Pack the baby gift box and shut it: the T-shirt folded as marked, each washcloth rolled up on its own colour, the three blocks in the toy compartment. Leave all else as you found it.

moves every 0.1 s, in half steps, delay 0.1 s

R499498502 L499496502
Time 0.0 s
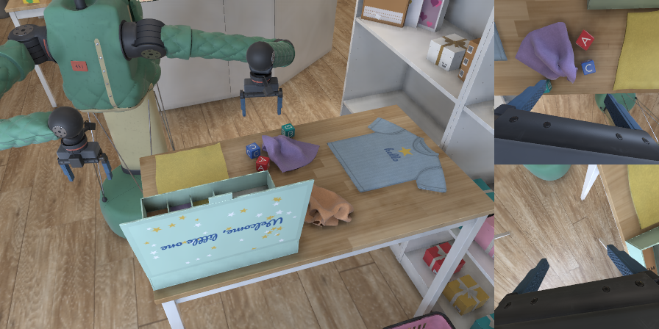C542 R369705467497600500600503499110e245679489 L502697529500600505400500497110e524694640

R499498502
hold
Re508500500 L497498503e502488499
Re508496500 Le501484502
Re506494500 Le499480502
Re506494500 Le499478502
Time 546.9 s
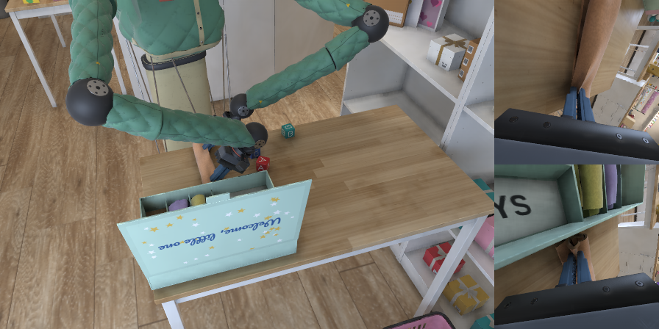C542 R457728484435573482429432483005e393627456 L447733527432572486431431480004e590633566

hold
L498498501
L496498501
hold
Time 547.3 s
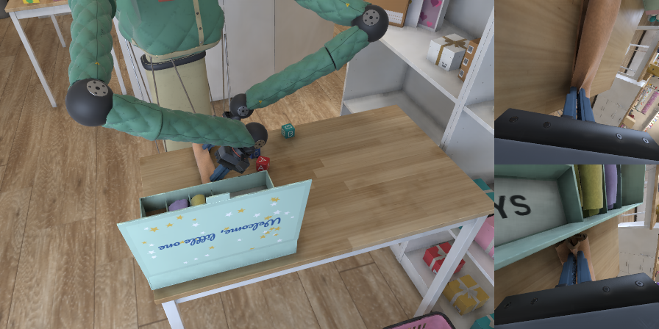C542 R457728484435573482429432483005e393627456 L447733527432572486431431480004e590633566

hold
hold
R496502501504500486500
R494502502509500473500
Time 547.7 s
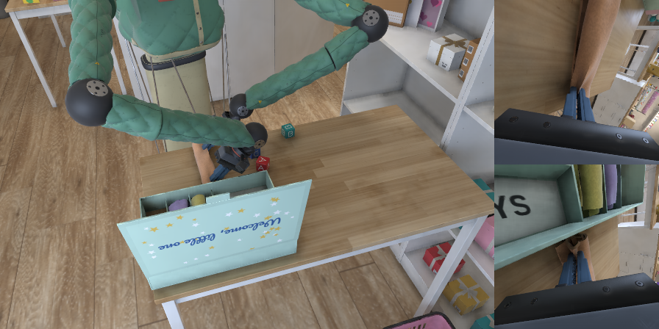C542 R457729484435574482428433483005e393627456 L447733527432572486431431480004e590633566

R494502500509500466500
R496502501509500464514
R499504502509500464503
R499504502509500466506
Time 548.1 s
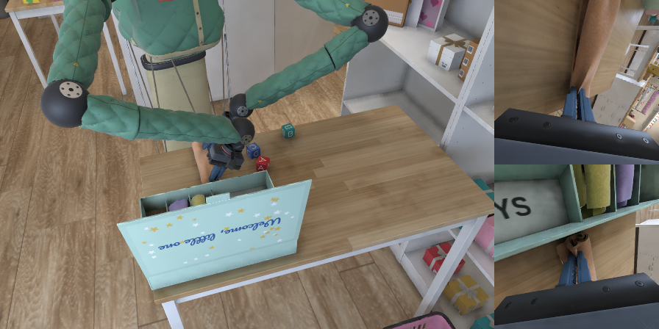C542 R455729484455588488414453479013e379626455 L446733527432572486431431480004e590633566

R501504502511500464500
R502502501511500464509
R505502505509500466500e435508506
R510502506508500469510
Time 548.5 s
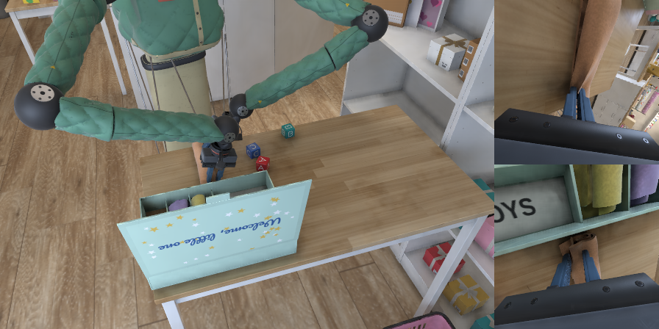C542 R455731484479598495405478476022e363627455 L447733527432572486431431480004e590633566

R512502505507500473500
R510498506507500479504
R506486507504500486500
R502474506501500496504
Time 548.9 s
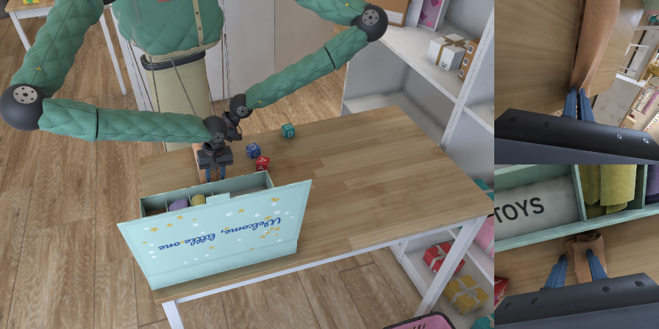C542 R457731485496600499403496476036e352628456 L446733527432572486431431480004e590633566

R501468502
R501472502499500498512
R497478505497500497500
R491484507495500495513
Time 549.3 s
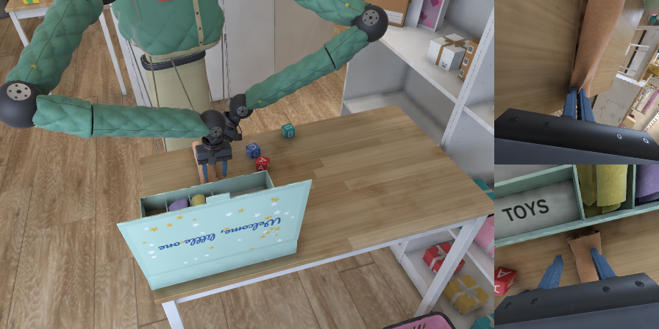C542 R457725485498600499403497476052e350626456 L446733527432572486431431480004e590633566

R484486509492500494500
R479488512492500492513e476494503
R473492516492500492500e474494503
R473494516494500493500
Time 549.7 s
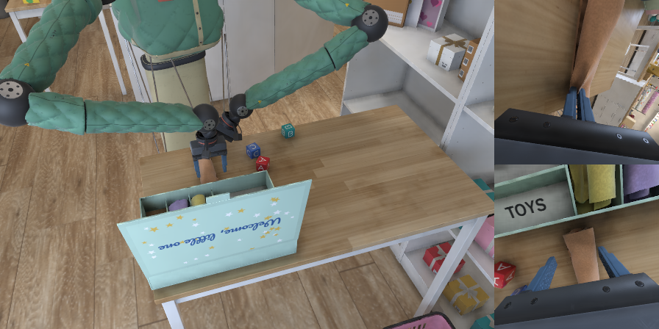C542 R454723487503600493403501476078e345625456 L446733527432572486431431480004e590633566

R482496509497500497500
R493496504
hold
hold
L499498502
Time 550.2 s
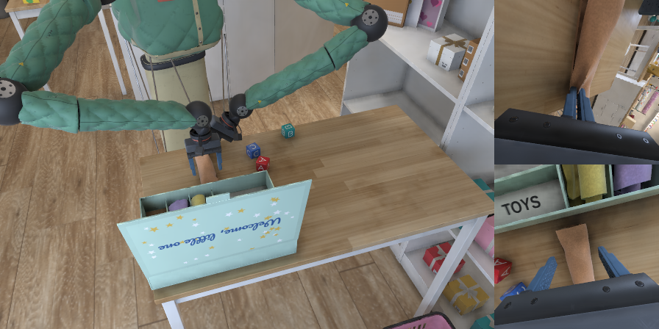C542 R450723488505599491403503476078e341624457 L446733527432572486431431480004e590633566

hold
R501498504
hold
R501498504
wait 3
R499506502 L497500503504500486500
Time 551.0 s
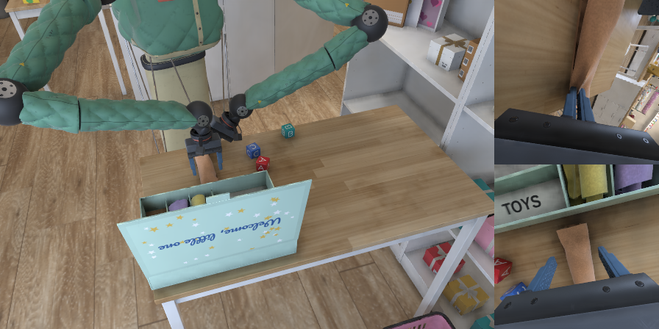C542 R451723488505600491403503476078e341625457 L446733527432572486431431480004e590633566

R499516502 L494502502507500473500e465464433
R497520503 L494502500509500466500
R498518501 L496502499509500466514
R499518502 L499502504511500464504
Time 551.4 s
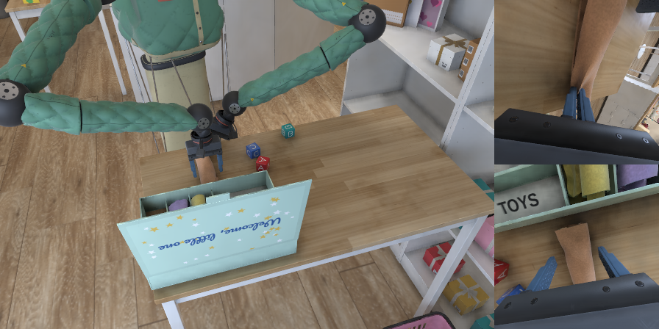C542 R451726489505600491403502476078e342626458 L446734527444582489421443477004e585629556

R501516502 L502502506511500464504e440456419
R501514504 L504502505509500464500
R503512503 L505502505509500466508e431458426
R501510504 L509502504509500466500
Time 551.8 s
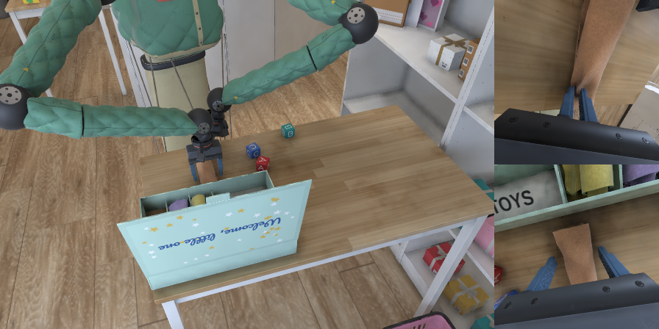C542 R451730488505600491403502476078e342629458 L446735527467594495409467473010e573621541

R501510504 L512500505510500468510
R501510502 L512500507507500473500
R501508502 L512496507505500480504
L508482506503500489500e483472482
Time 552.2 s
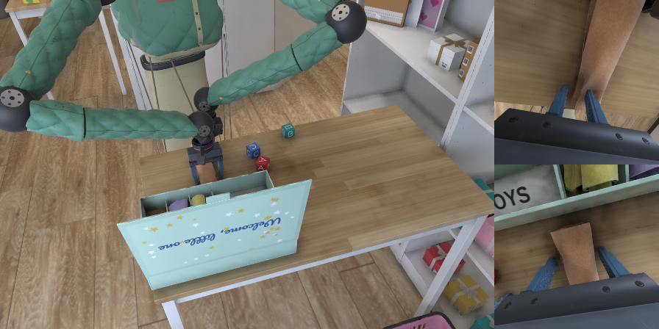C542 R451733489505600491403503476078e343631458 L449735528489599501405489472032e561614529

L504470505503500495503e491470490
L501468504e499474496
L501474502500500500513e500482500
L496478501495500497500
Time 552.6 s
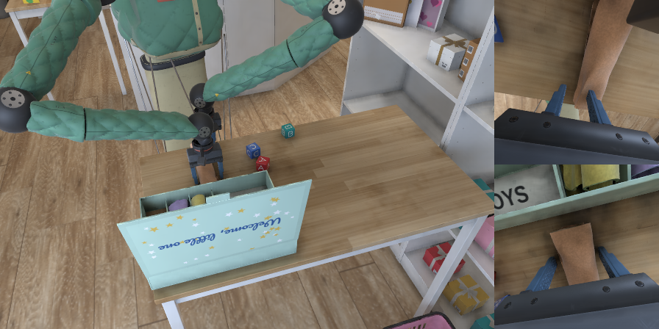C542 R451733489505600491403503476078e343631458 L450730528494600503404495472039e559609527

L491482498493500496513
L486488494492500494500
L485490490492500492512
L478494489493500491500
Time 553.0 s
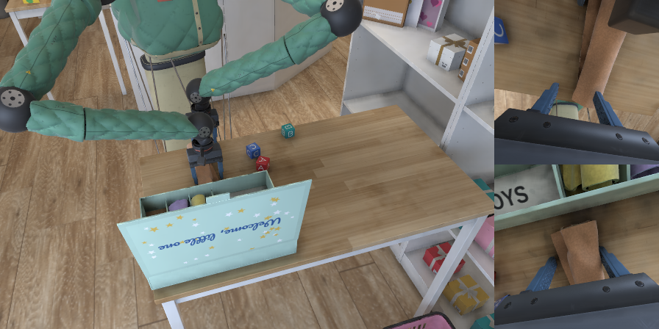C542 R450733489505600491403503476078e343631458 L448727527497600499404497472065e556607524

L478496489494500493500
L486496496
L496496501498500499500
hold
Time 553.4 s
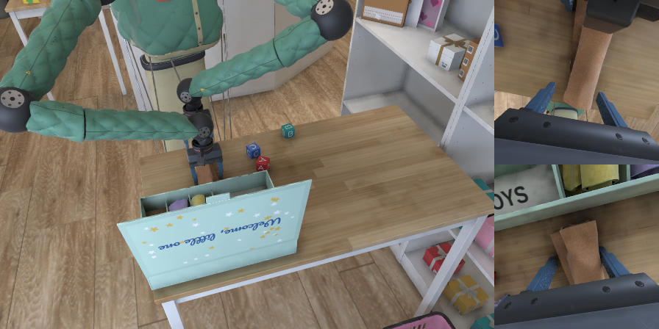C542 R450733488505600491403503476078e343631458 L444726525502600495404500472077e550607521

hold
hold
hold
L501498502
hold
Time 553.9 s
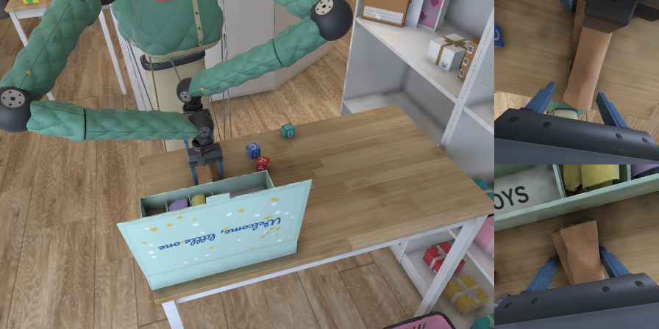C542 R451733489505599491403503476078e343631458 L444726525502600494404500472077e549607520

L503498503
hold
hold
hold
L494508502e493504496
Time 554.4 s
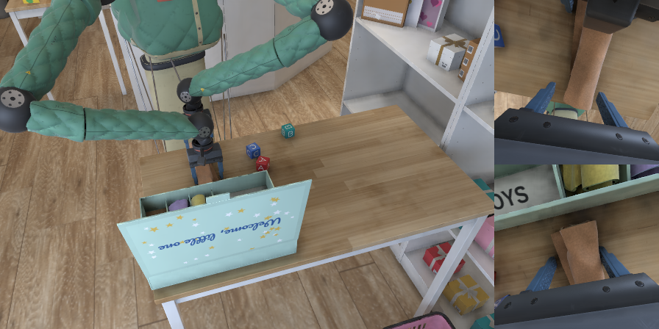C542 R451733489505599491403503476078e343631458 L444726525502600494404500472077e550607521

L489520499500500500504e490514494
L487526499e488522495
R501498502 L492524500e493520498
R501500504 L497524503e498520501
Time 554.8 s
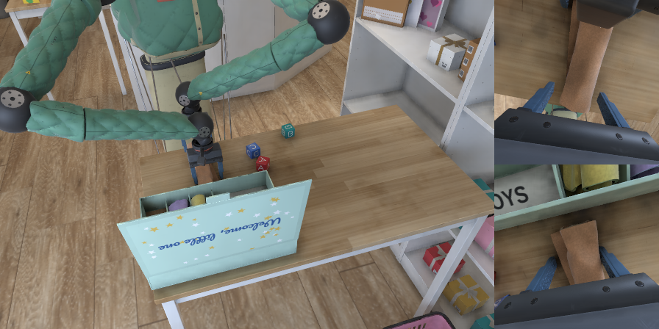C542 R450733488505599491403503476078e343631458 L442730524502600495404500472081e547610519

R503500503 L501524502e499520502
R503502503 L501524502e499520502
R501502502498500501488 L499522502498500501488e498516501
R501500502 L501512504
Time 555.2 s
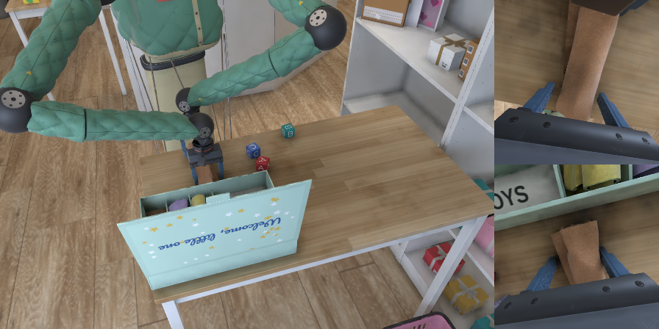C542 R451734489505599491403503476078e343631458 L442736524502600495404500472081e546615519

R503498503500498500476 L505502503500500500476
R505496505 L507498504
R505498505500500500490 L507498504500500500490
R505498503500502500490 L507498504500500500490
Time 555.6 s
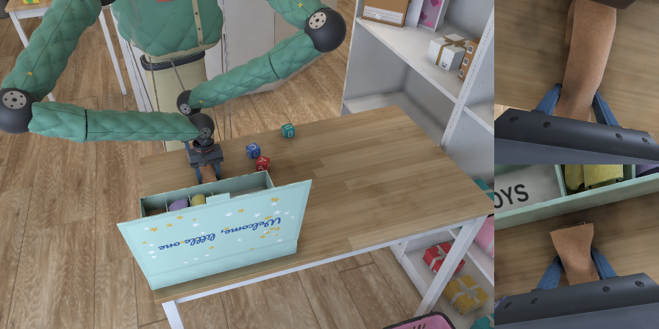C542 R451734489505599491403502475054e344632458 L442738524502600494404500472057e546616520

R505498503500500500490 L505498505500500500490
R504496505500500500490 L505498505500500500490
R504498505500500500490 L507498504500500500490
R505498505500500500490 L507498504
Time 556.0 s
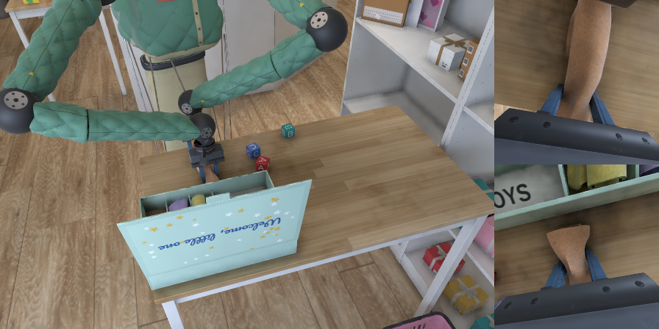C542 R452734489505599491403502475035e344632458 L444738525502600495404500472047e547616520

R505498505500500500490 L507498504
Re508496498 L505498503500500500490
L501498502500500500490
L499498502498500501490
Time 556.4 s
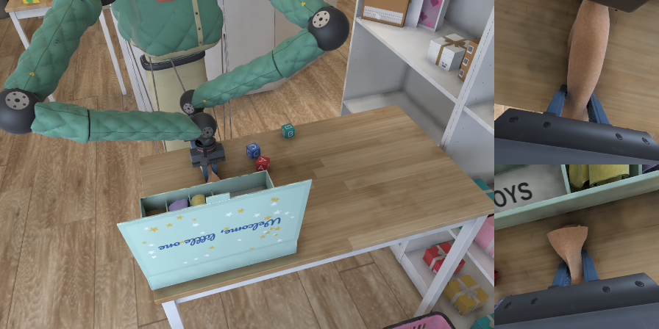C542 R453734489505600491403503476020e345632458 L445738525502600495404500472036e548615521

L499498502498500501490
L501498504500500500490
R501498502498500501503
hold
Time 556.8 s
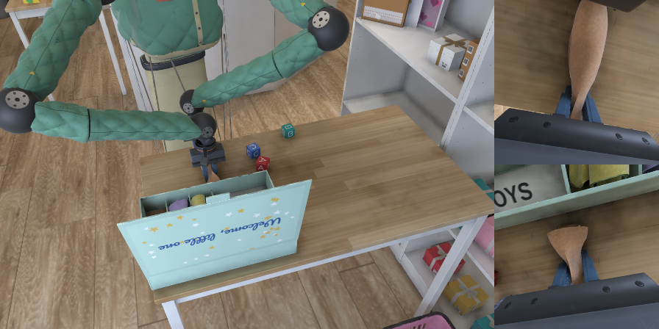C542 R453734489505600491403503476020e345631458 L445738525502600494404500472019e548615521

hold
R501498502500500500496
R501496502500500500492 L501496502500500500496
R501492502 L501492502500500500509
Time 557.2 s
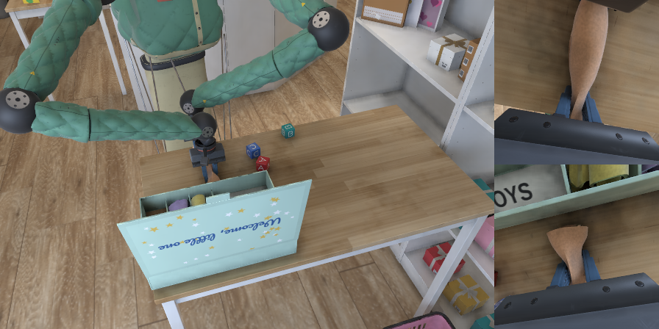C542 R453734489505599491403502476020e346631458 L445738525502600494404500472019e548615521

R501486502500500500491 L501486504
R503478503500500500491 L501478502
R503470503498500499503 L501470502498500499500
R501462502 L501464502e503470497
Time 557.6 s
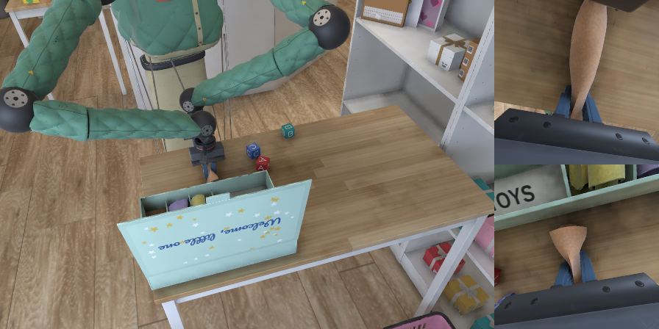C542 R453732489505599491403503476014e345630458 L445735525502600494404500472019e549614521

R498454501498500501500 L498456501498500501500e503462497
R496450499496500501500 L498450499498500501500
R497450497e494470493 L499452498498500499500
R499454498498500499500e496472495 L499456498498500499500
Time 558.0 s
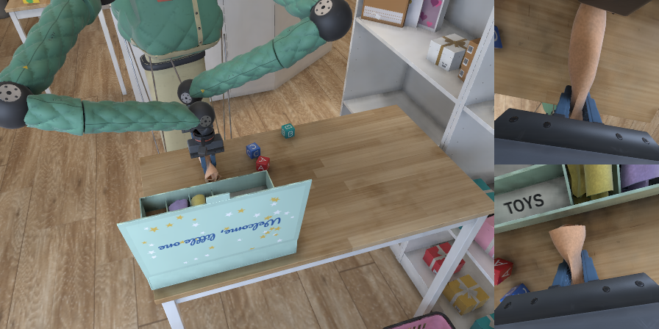C542 R452723489505599489403503476019e343626457 L445726524502600493404500472019e549607520

R498456494 L496458495
R492462488498500501500 L493462490498500501500
R490466478 L490464480496500499500
R484466465498500499500 L485464467e490470493
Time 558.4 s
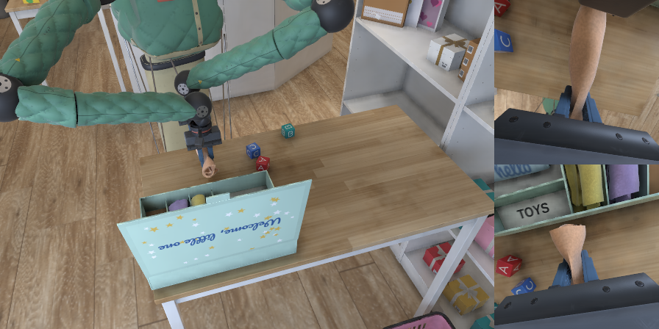C542 R451714487506599487403503475019e340620456 L444718522503600491404500472019e550601520

R478466452 L476466453e482470488
R473468439496500501500 L473472439498500499500e478476488
R471470435496500501500 L471478435e478482488
R467482434 L471484435e473492487
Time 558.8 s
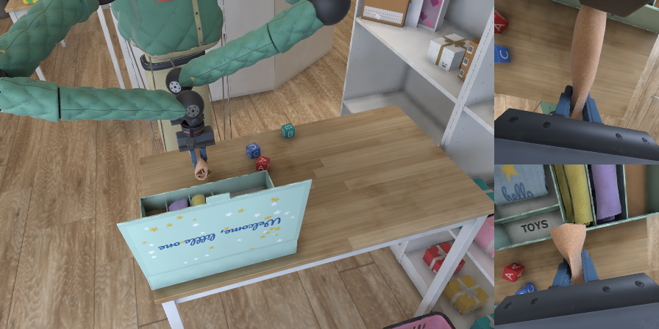C542 R447707476506599486403503475019e332614458 L439711512503599489404500471019e545594517

R467486434498500499500 L473486433496500501500e471496487
R470490430496500499500 L473490427e473498487
R473496425496500499500 L473496425496502499500e467508484
R471498419 L471498419e460510482
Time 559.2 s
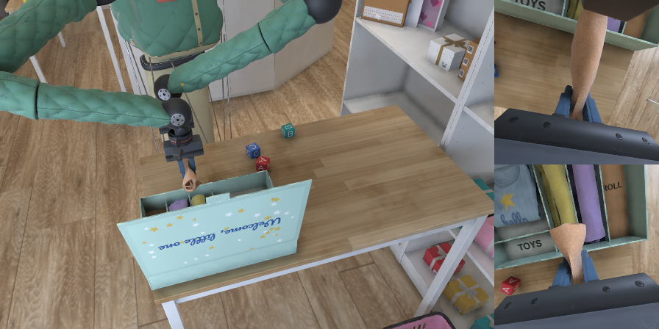C542 R440705461507598484403503475019e322609460 L433709496503599488404500472019e539592514

R465498412498500499500 L467496412496500499500e457508481
R463496411496500499500 L468496409e458512483
R464496408496500499500e481494507 L468498409496500499500e457518481
R469498413496500499500 L473498412e460524484
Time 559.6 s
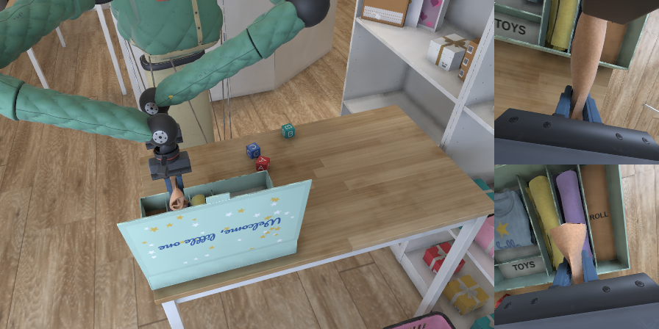C542 R432705442507598482403503475019e315607463 L426709477504599486404500472019e530592510

R476490415 L478492415496500501500e461514486
R477500425496500501500 L482498428496500501500
R482496436496500499500 L485496440496500499500
R485500446 L487500447
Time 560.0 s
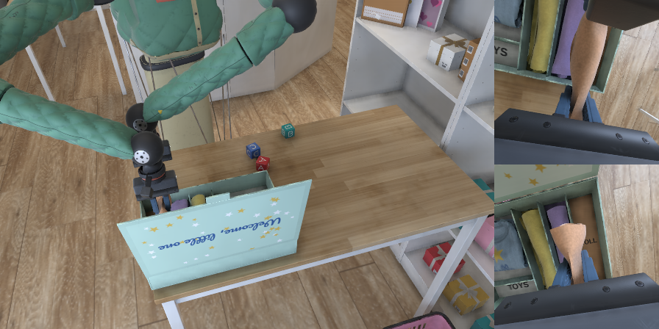C542 R426705424508598480403503475019e312605464 L421709459505599484404500472019e522595508

R490506455 L488506456
R495512460 L492514463
R496518464 L493520467e471530494
R498526471 L494524472e474532495
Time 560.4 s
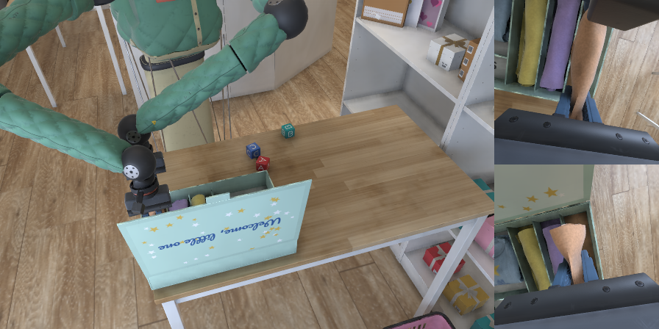C542 R424707413508598479403503475019e313606464 L418711448505598483404500472019e517599506

R500526479 L498524478498500501500e474532495
R502516491 L501514489e482526497
hold
hold
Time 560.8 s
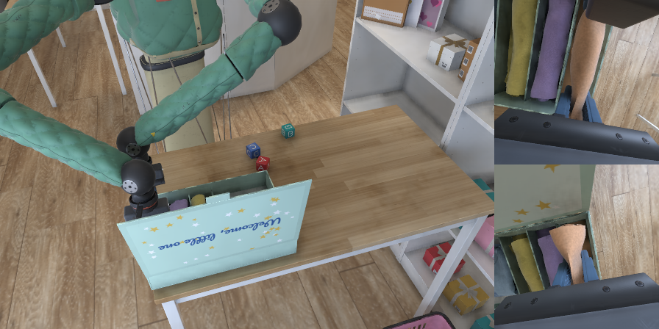C542 R423713407508598479403503475019e315608463 L417716442505598483404500472019e513602505

hold
hold
L501498502
R502498501
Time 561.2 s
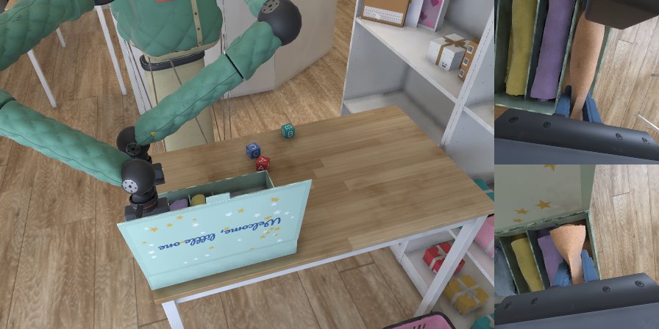C542 R423712407508597479403503475019e315609463 L417716443505598483404500472019e513602505

hold
R503496503
hold
hold
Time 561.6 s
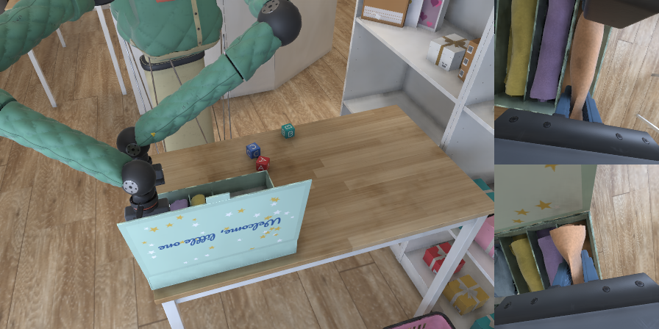C542 R423713407508597479403503475019e315609463 L417717443505598483404500472019e513602505

hold
R500512500 L501512502
R499528498 L498526501
R499536498e526518491 L498532501
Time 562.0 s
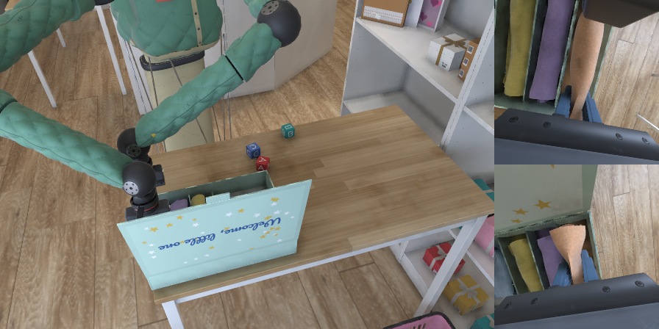C542 R424715407508597479403503475019e316609463 L417719443505598483404500472019e513603505

R497534497e521520494 L500530500
R498528499e519522495 L501528502
R499526502 L501526504
R501524504 L501528504
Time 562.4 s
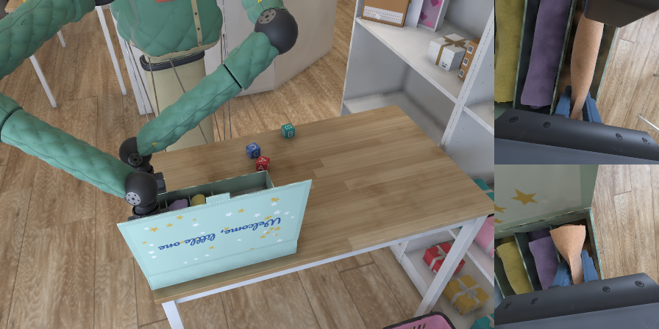C542 R423723406508597479403503475019e318612462 L417726442505598483404500472019e511608505

R501524504 L501524504
R501526504 L501524504e484528500
R501522502 L501524502e484526500
R501520502 L501522502
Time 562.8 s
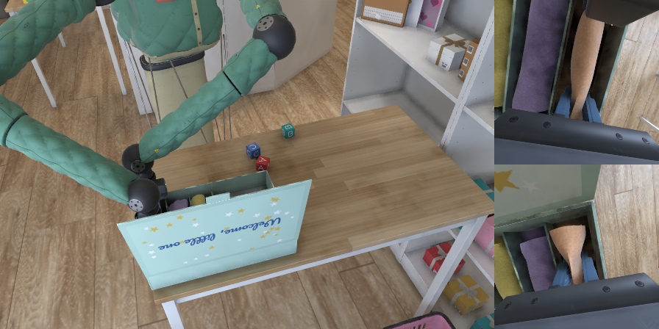C542 R423729406508598479403503475019e320615462 L417732442505598483404500472019e510612505

R499520502 L501520504
L501510504
R501502504
L501496502
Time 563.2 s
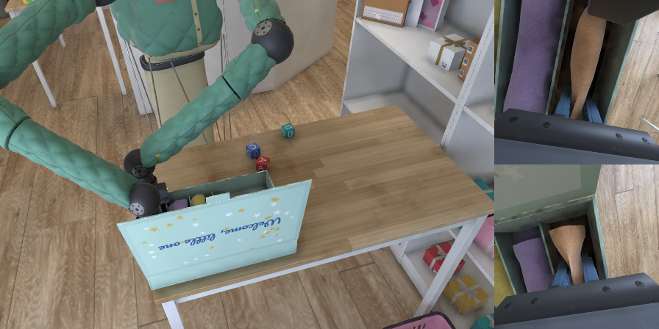C542 R423732406508597479403503475019e320617462 L417736442505598483404500472019e509615505

hold
hold
hold
hold
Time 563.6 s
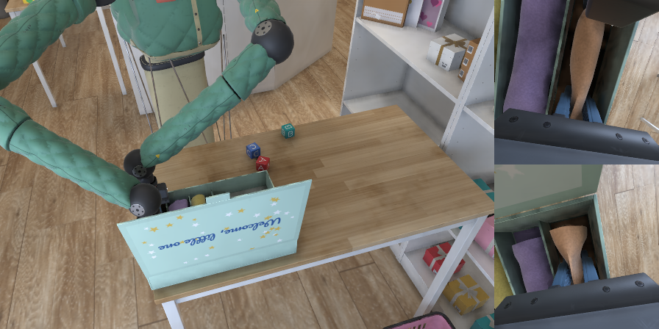C542 R423732406508597479403503475019e321618462 L417736442505598483404500472019e509615505

L501494504
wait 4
R501496502500500500506 L501496504500500500506
R501494502500500500514 L503494503500500500513
hold
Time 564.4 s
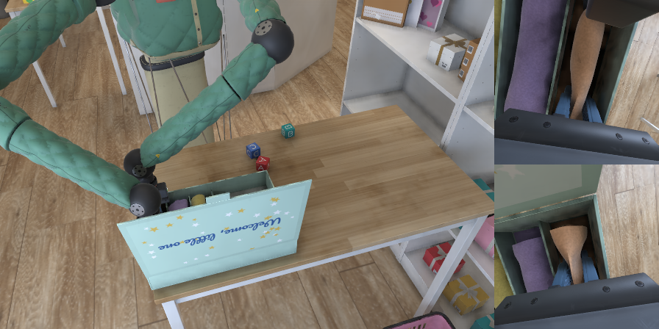C542 R423732406508597479403503475019e321618462 L417736442505598483404500472019e509615505

R503492503 L503492503
R503490503 L503490503
R502486506500500500505 L504486505500500500505
R500484506 L502484506
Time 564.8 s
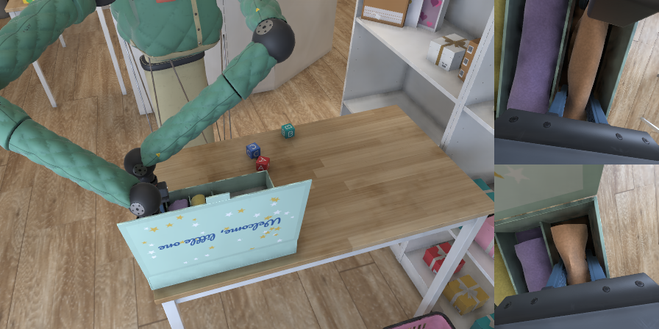C542 R423731406508597479403503475033e321617462 L417735442505598483404500472032e510615505

R502482506 L499482504
R502480506 L501480504
R502478506 L501478504
R500476506 L502476506e493496498
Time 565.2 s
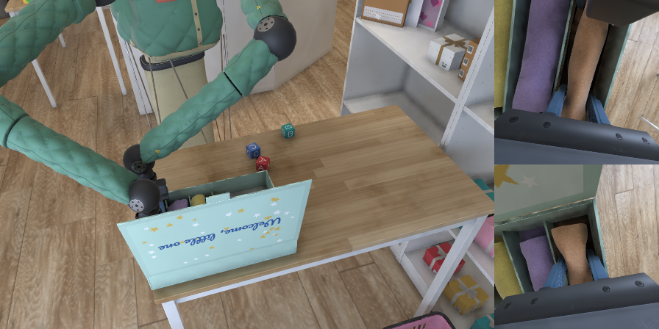C542 R423728407508597479403503475038e319616462 L417732443505598483404500472037e511613505

R500474506 L502476506e493494498
R500470506 L501472504e493496498
R500468506 L500470506
R500466508 L501466510
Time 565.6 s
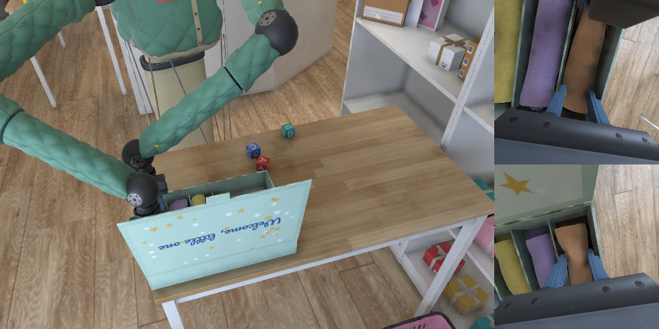C542 R423723408508597479403503475038e318613463 L417727443505598483404500472037e512609505

R499462513 L499462513
R500456515e499484498 L499456513
R498452515 L498452515
R499448517 L499448519e499476498
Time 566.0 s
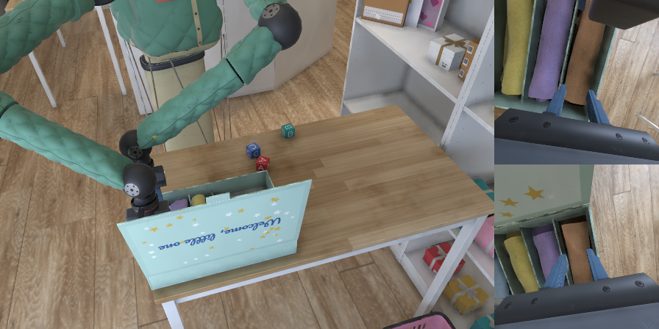C542 R423716409508597479403503475038e315610463 L417719445505598483404500472037e514604505

R497450518 L499450519
R499466511 L499466513
hold
hold
